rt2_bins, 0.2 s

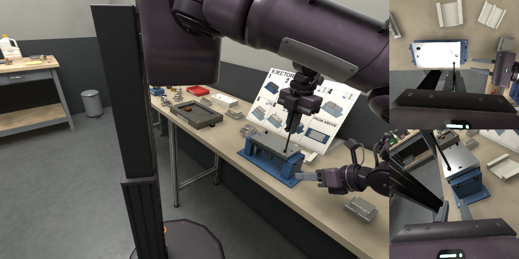R 407 -166 68, -39 72 -57, 92 28 -28, 26. L 385 -81 194, 0 0 -100, 36 -93 0, 5. Base. Camera -7 -592 510, 13 86 -49, 99 -15 1

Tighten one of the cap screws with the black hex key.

0 128 128 128 128 128 128 196 128 128 128 128 128 208 245 128 128 128
